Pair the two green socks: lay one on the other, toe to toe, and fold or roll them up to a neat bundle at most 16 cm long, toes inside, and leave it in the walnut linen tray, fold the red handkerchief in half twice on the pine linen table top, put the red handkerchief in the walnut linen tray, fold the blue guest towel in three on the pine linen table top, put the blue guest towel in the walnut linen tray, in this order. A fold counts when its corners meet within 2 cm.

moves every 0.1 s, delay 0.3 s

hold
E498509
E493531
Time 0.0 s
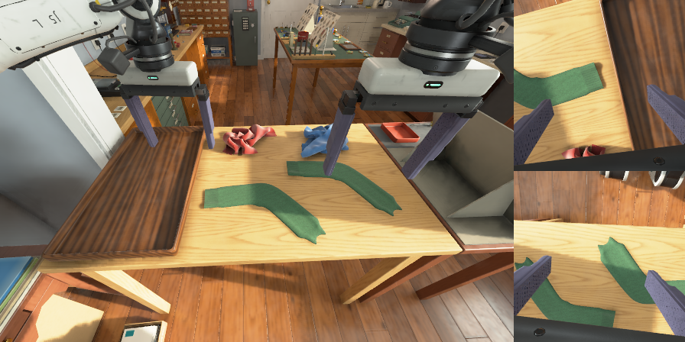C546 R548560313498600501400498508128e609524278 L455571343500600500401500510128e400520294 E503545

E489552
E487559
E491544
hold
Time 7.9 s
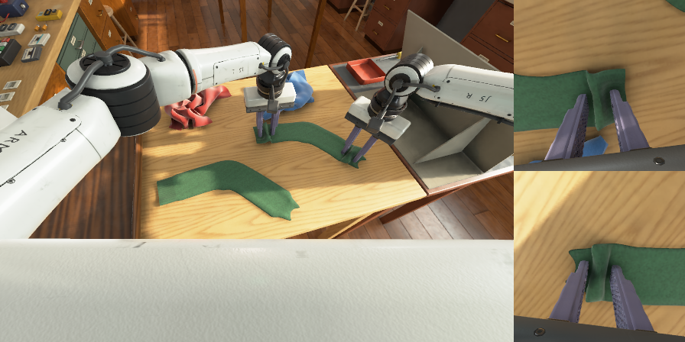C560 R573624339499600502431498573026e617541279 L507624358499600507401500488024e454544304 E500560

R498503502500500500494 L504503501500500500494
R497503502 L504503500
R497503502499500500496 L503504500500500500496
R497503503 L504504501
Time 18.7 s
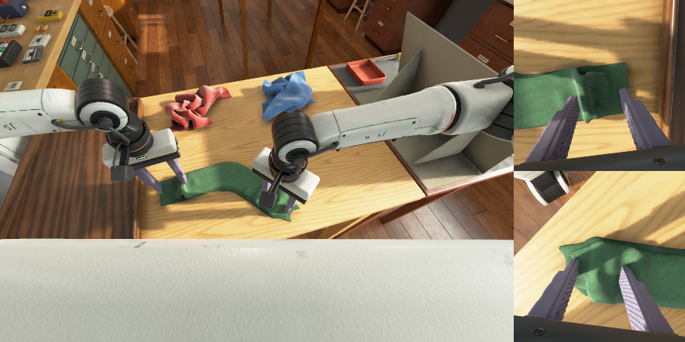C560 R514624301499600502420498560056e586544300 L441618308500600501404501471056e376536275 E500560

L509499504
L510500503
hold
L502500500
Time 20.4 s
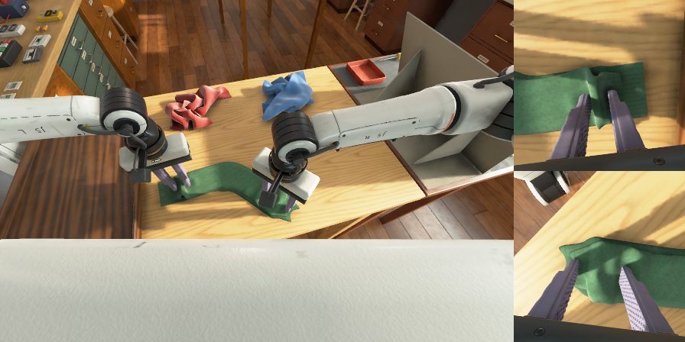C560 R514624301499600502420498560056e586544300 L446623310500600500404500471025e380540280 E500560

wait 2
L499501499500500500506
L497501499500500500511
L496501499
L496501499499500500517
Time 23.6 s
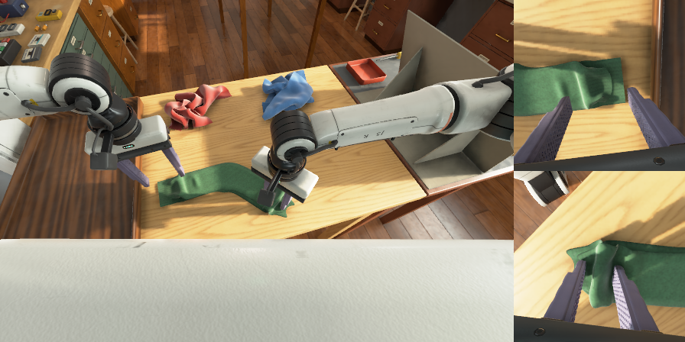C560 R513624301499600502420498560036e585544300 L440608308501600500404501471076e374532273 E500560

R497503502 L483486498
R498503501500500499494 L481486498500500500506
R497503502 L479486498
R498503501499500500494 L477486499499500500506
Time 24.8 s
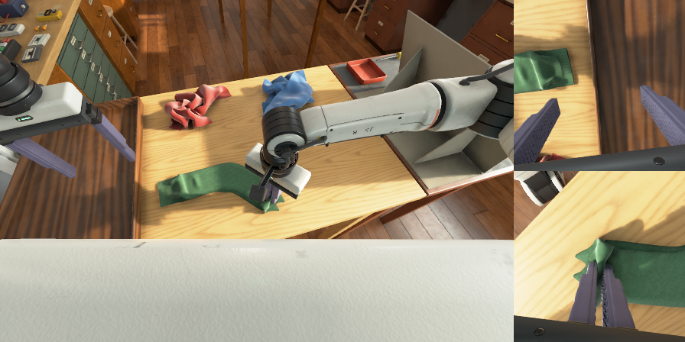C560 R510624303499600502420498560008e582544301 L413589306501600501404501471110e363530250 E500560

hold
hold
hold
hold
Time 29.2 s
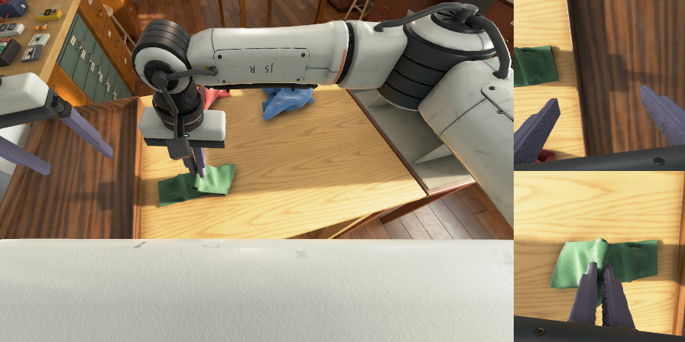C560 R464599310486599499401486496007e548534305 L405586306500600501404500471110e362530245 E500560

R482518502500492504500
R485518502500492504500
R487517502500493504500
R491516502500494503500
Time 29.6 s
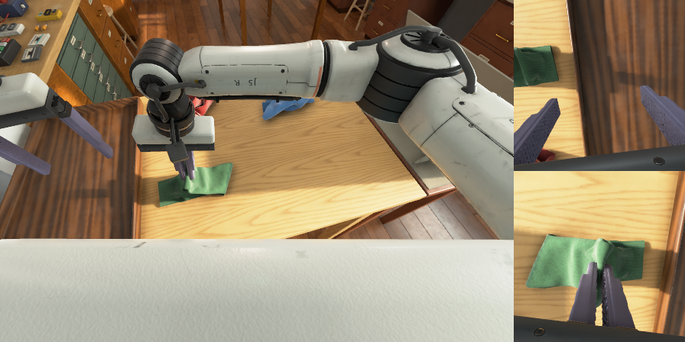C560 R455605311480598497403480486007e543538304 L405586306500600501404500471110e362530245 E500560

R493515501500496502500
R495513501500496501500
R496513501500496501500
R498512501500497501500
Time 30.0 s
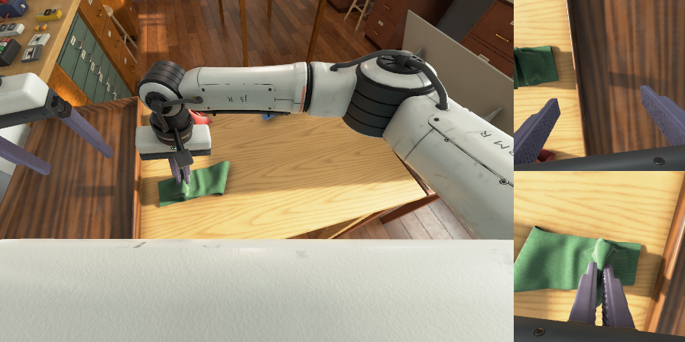C560 R450612312476597494406476476007e540544302 L405586306500600501404500471110e362530245 E500560

R499511500500497501500
R499507500
hold
hold
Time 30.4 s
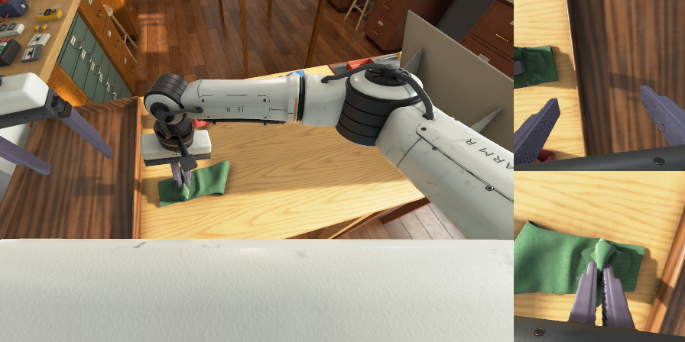C560 R449618312476597492408474471007e538547301 L405586306500600501404500471110e362530245 E500560

hold
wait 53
R498500499
R496499499500499500513
R495499498
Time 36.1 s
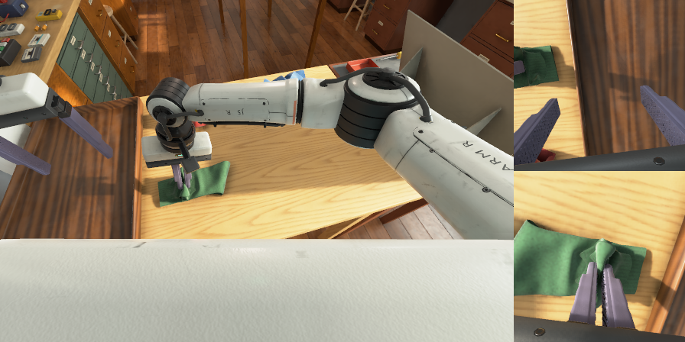C560 R448619312475597492408474470007e538548301 L405586306500600501404500471110e362530245 E500560

R494499498500500500523
R494499498
R494499499500500500533
R495498499
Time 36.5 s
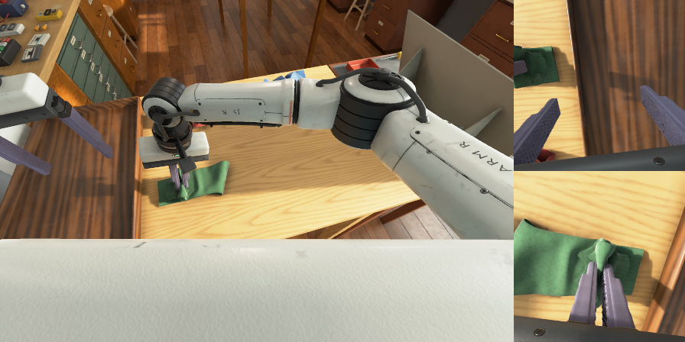C560 R447619311475597492408474469007e536548301 L405586306500600501404500471110e362530245 E500560

R496497498
R497493499
R498487500
R498480500
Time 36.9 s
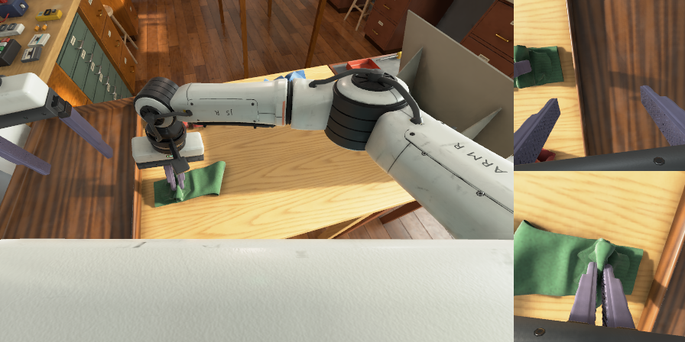C560 R444618311476597492408474470007e534548300 L405586306500600501404500471110e362530245 E500560

R498475500
R498475500
R500479499
R503483499500501499500
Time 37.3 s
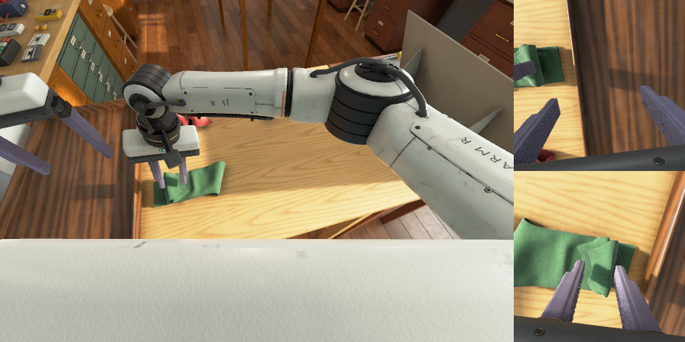C560 R443611311475597492408474470040e533545300 L405586306500600501404500471110e362530245 E500560

R507486500500503498504
R513488502500503497500
R519489503500503497500
R525489504501503497500
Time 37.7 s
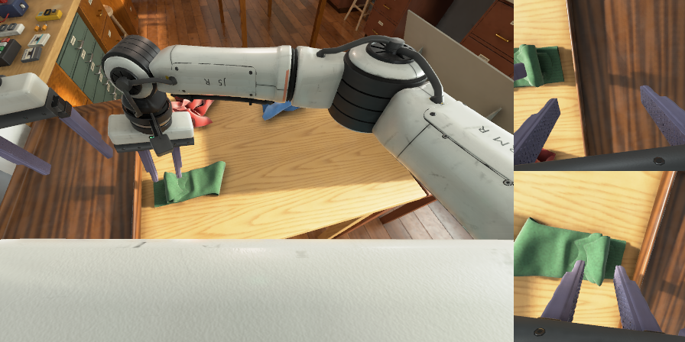C560 R444602310476597493408475471040e533540301 L405586306500600501404500471110e362530245 E500560

R530490505501503497500
R535491506500502497500
R539491506500502497500
R543491506500503497500
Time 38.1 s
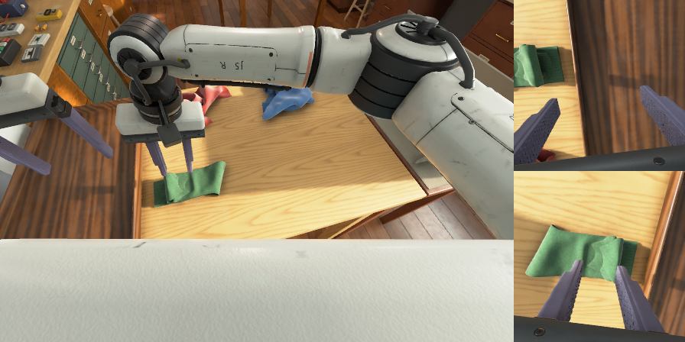C560 R453597312480598495405479475044e539536303 L405586306500600501404501471110e362530245 E500560

R546490507500503497500
R548490506500503497500
R549490505500503497505
R550492506500503497500
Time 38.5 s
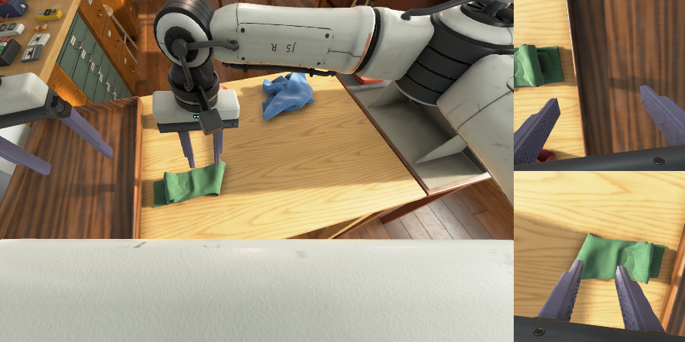C560 R471593314483599496404483479044e554533305 L405586306500600501404501471110e362530245 E500560

R552494507500502496500
R552494507500502496500
R551493507500503497500
R548493507500503497500e537493486
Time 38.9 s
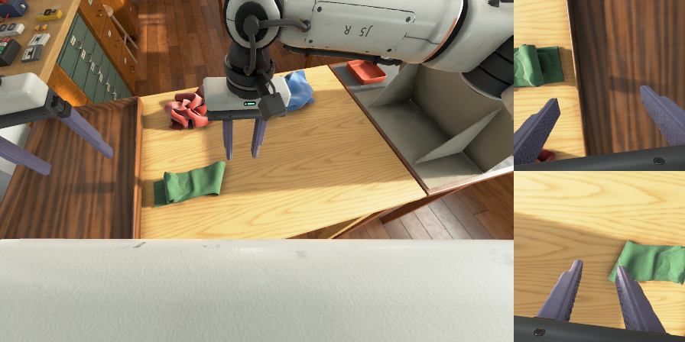C560 R493589317487599498402487483050e572530304 L405586306500600501404501471110e362530245 E500560

R546494507500503497500
R543496507500503496500
R540497506500503496500
R536496505500502497500
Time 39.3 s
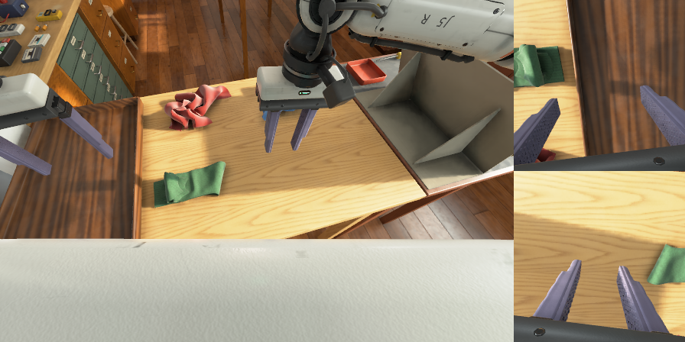C560 R514587320491600499401491487049e590529299 L405586306500600501404501471110e362530245 E500560

R532495504501503497500
R527495504501503497500
R521495504500502497500
R511497503500502498500
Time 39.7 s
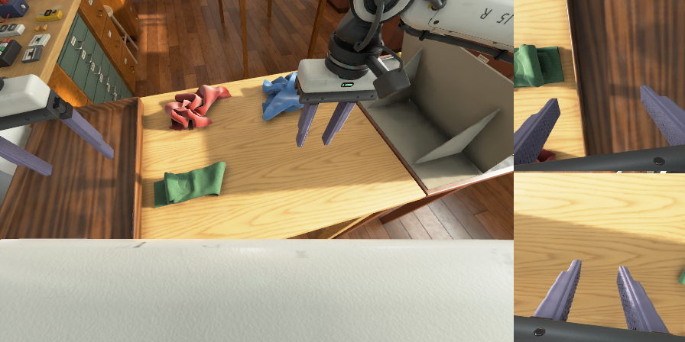C560 R531585322495600499401495491049e602528292 L405586306500600501404501471110e362530245 E500560

R503499501500501499500
hold
hold
hold
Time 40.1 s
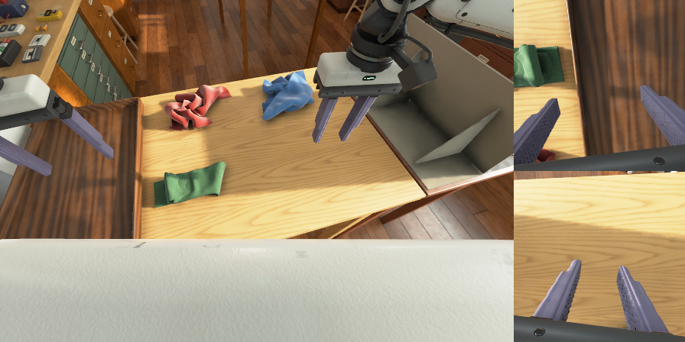C560 R539584324498600500400498494049e607527289 L405586306500600501404500471110e362530245 E500560

L509501501499501501493
L519503502499503503487
L527504504499504503500
L531504505499504503492e510493530
L535505506500504503500
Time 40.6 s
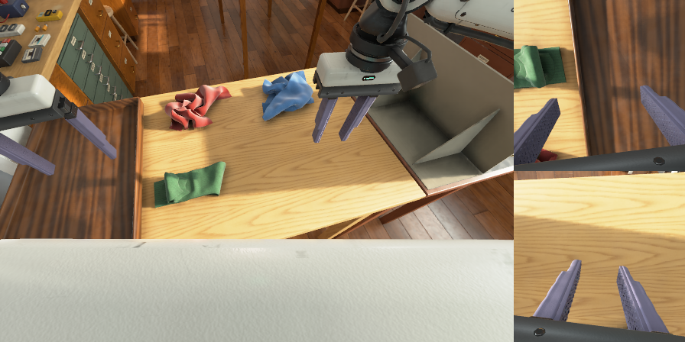C560 R539584324498600500400498494049e607527289 L408587306499600500404499472108e363530247 E500560

L537505507500504503494
L538506506499504503500
L538506506499503502493
L538506505499504502500e525494535
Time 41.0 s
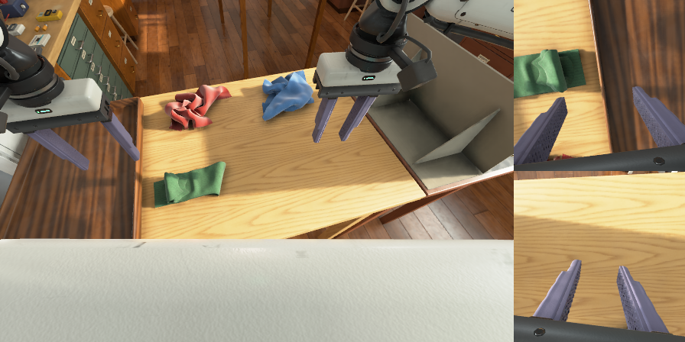C560 R539584323498600500400498494049e606527289 L422589308494600499403494478084e367527260 E500560

L537507504500504502493
L534507505500504502500
L531507505499504502497
L528510505499504503500
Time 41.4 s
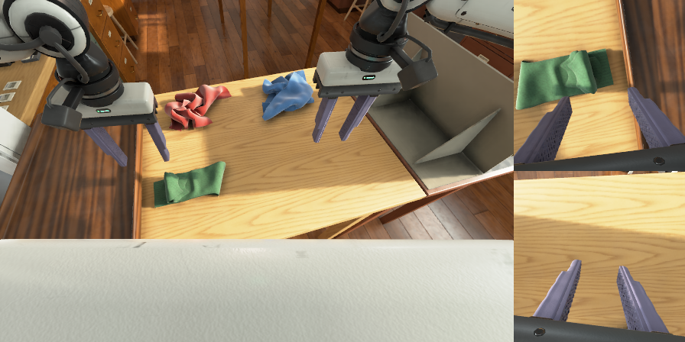C560 R539583323498600500400498494049e606527289 L439591310489599498402489484070e377525277 E500560

L525512504500505504496
L524515504500506504500
L524517504500506504496
L524518505500505504500
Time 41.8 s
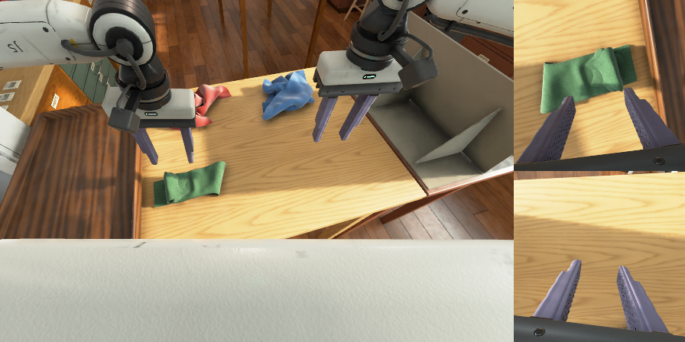C560 R539583324498600500400498494049e606527289 L452595313484599498402484490063e390525289 E500560

L522519505501505504497
L520519503500506504500
L518517503500506504496
L514515502500505504500
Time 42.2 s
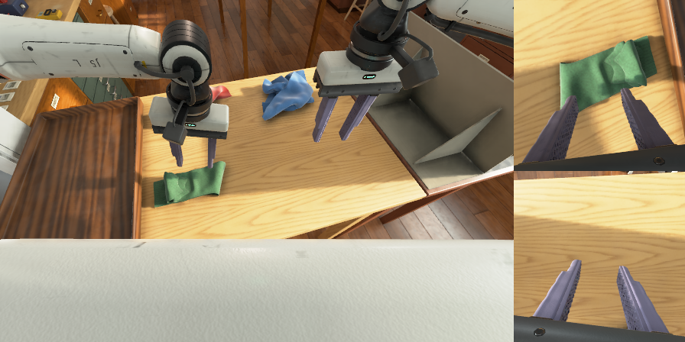C560 R539583323498600500400498494049e606527289 L462602314477597499403477498056e403527298 E500560

L511512502500505504500e522502507
L507506501
L503502500
hold
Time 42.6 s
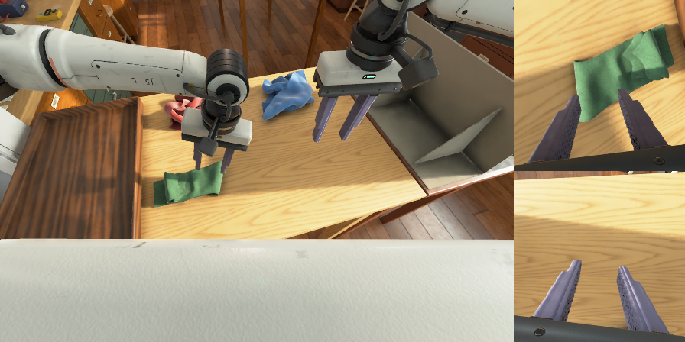C560 R539583323498600500400498494049e606527289 L469610315471596501405471506052e415531303 E500560

hold
L500503500501501500503
L500508500501501500497
L500512499500500500500
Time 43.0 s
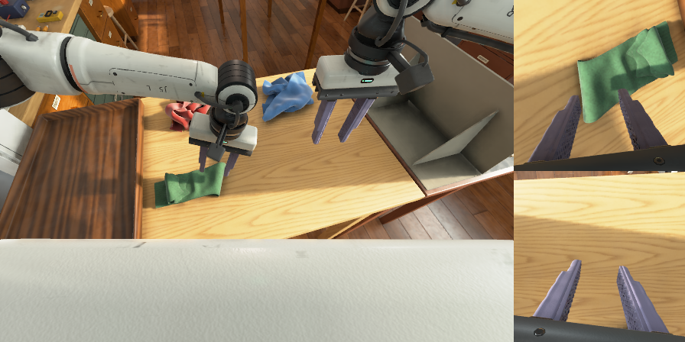C560 R539585323498600500400498494049e607527289 L471612315469595501405469508052e419533304 E500560

L500514499499500500493
L501515498500500500500
L501515499500500500495
L501514499500500500500
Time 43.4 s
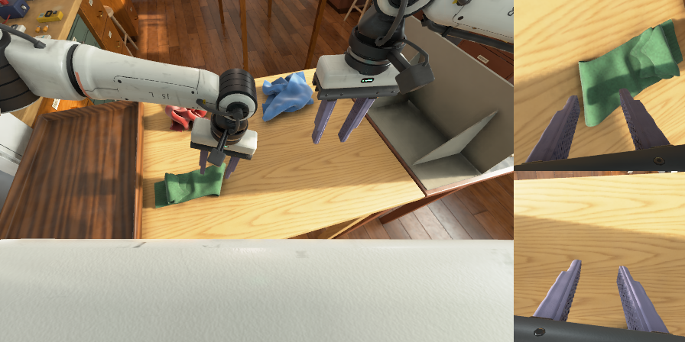C560 R539584323498600500400498494049e606527289 L471616315469595502405469509055e419534304 E500560

L500513499
L500509500
L501506500
hold
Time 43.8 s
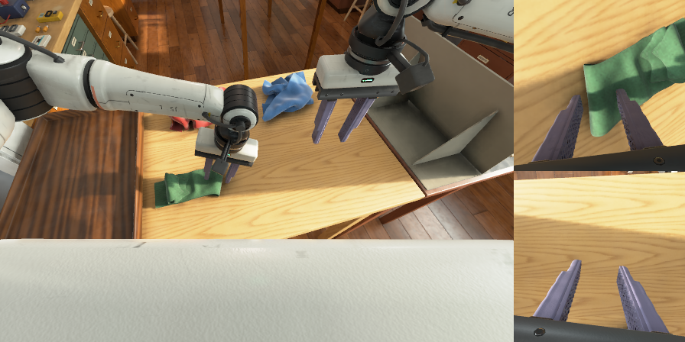C560 R539584323498600500400498494049e606527289 L471622315469595502405469509047e420538304 E500560

L500503500500500500503
L500503500500500500503
L500503500500500500503
L500503500500500500503
L501504500
L501504500500500500497
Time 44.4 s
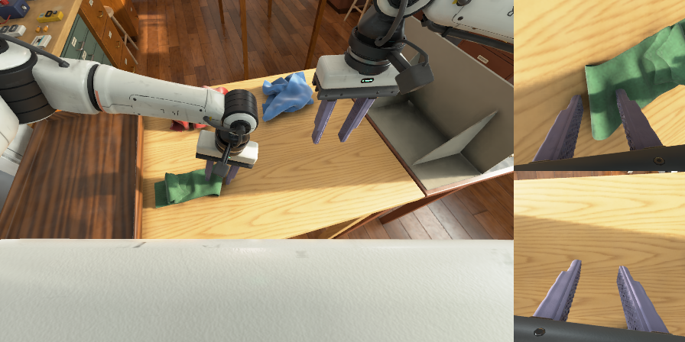C560 R539585324498600500400498494049e606527289 L471624315469595502405469509046e421539304 E500560

hold
hold
hold
hold
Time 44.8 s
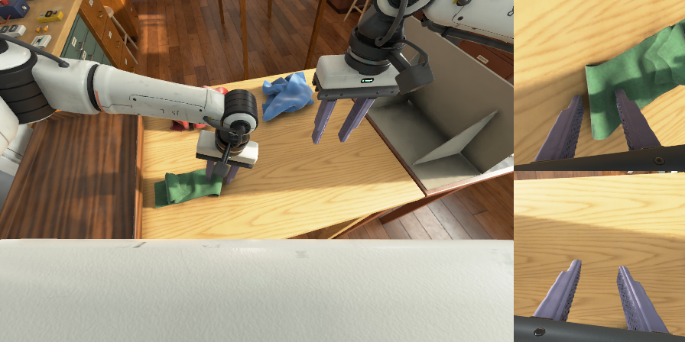C560 R539585324498600500400498494049e606527289 L471624315470595502405469509044e421539304 E500560

L499503500500500499495
L498503500500500498490
R500500500 L497502501
L497500501500500498494
L497500500500500498500
L498500500500500498494
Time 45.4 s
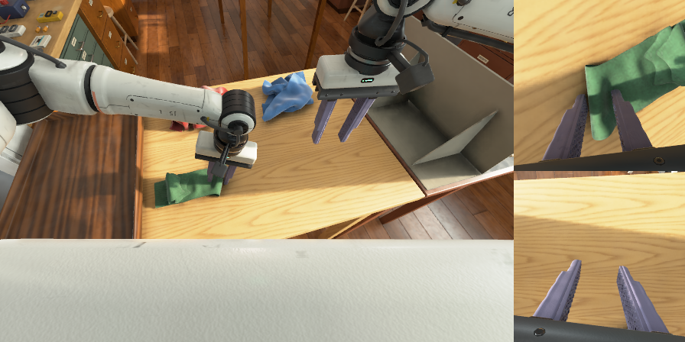C560 R539584323498600500400498494049e606527289 L471624315471596502405471509034e419539304 E500560

L499500500500500498500
L499500500500500498494
L499500500500500498500
L499500500500500497494
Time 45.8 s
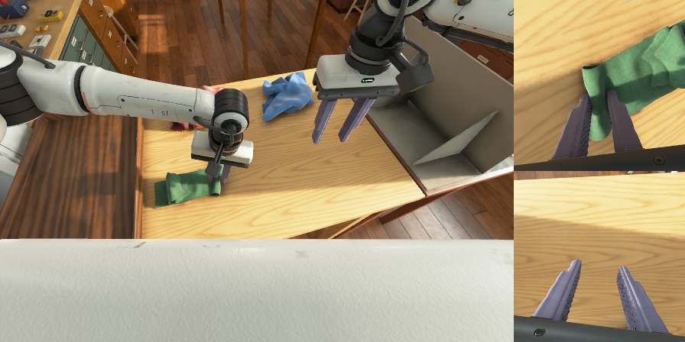C560 R539584323498600500400498494049e607527289 L470624315474597502404474509022e416539303 E500560

L498500500
L498501500500500498496
L498501500500500498500
L497501500499500498500
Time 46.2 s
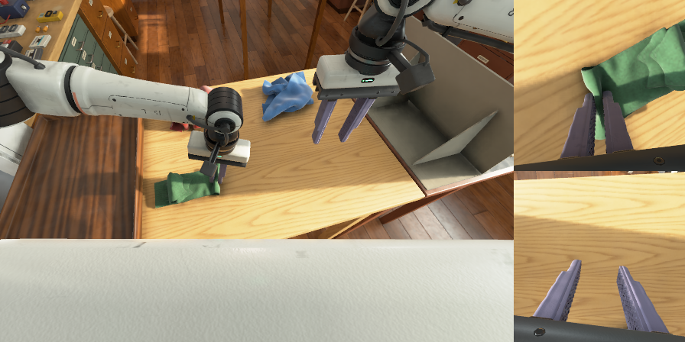C560 R539584323498600500400498494049e607527289 L469624315478597502403478509011e413539302 E500560

L497501500499500497500
hold
L499501500500500499500
hold
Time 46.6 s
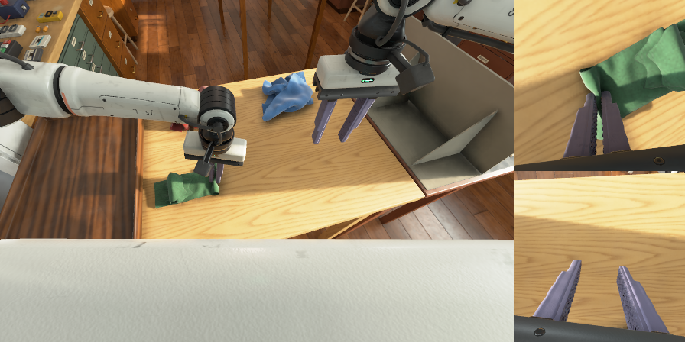C560 R539584323498600500400498494049e607527289 L468624315481598501402481509008e411539301 E500560

hold
hold
hold
L498497499500498497500
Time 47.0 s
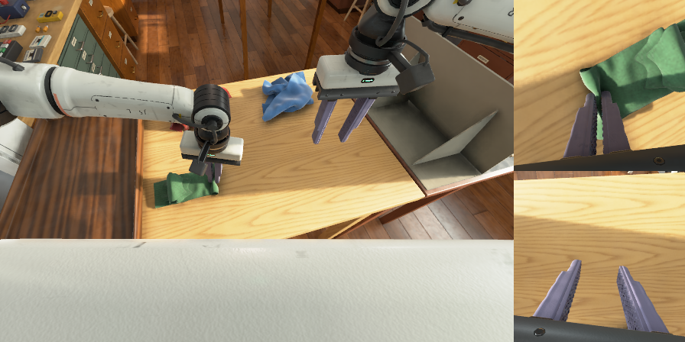C560 R539585323498600500400498494049e607527289 L468624315483599501402483509008e409539301 E500560

L497492499500496494500
L496488498500495492500
L496486498500495492500
L495485498500495492500
L494486497500495492500
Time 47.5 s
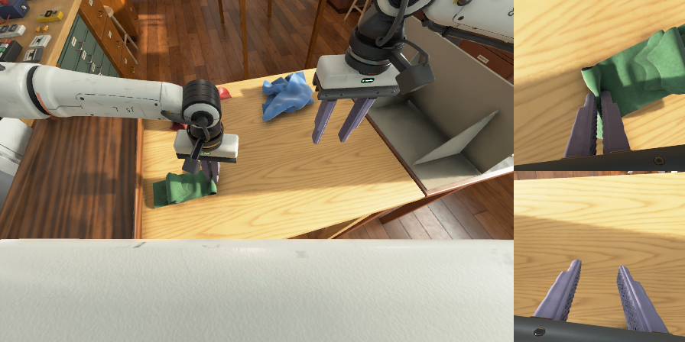C560 R539584323498600500400498494049e607527289 L467622315489599501401489505008e405538299 E500560

L493488497501495491500
L492489497501494489500
L490490497501493488500
L489491496502493488500
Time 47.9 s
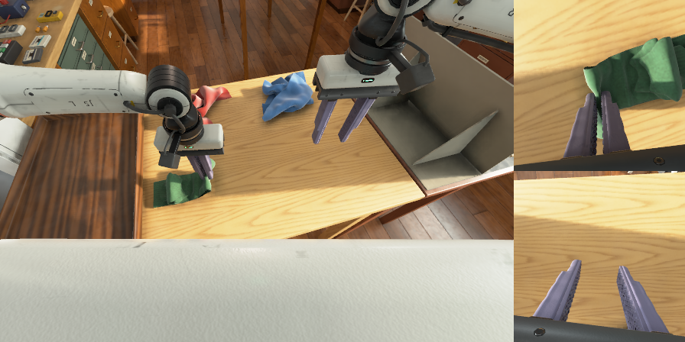C560 R539584323498600500400498494049e607527289 L464616313501600501400501498008e395537293 E500560

L488493496502493488500
L488494496502493488500
L487496497502494487500
L487498497503494487500
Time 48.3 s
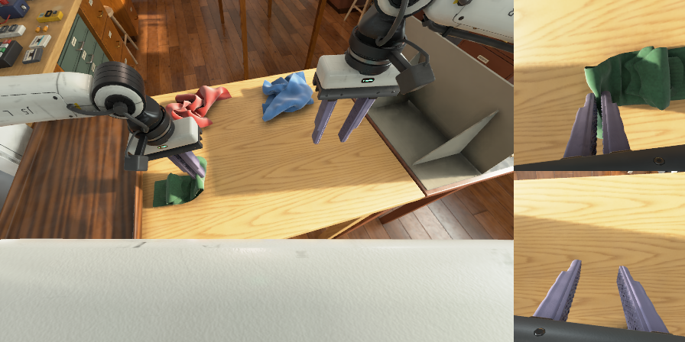C560 R539585323498600500400498494049e607527289 L460611312519598505403519488008e381537282 E500560

L488499496504493487500
L488500496504493487500
L488500496504493486500
L488500496504494486500
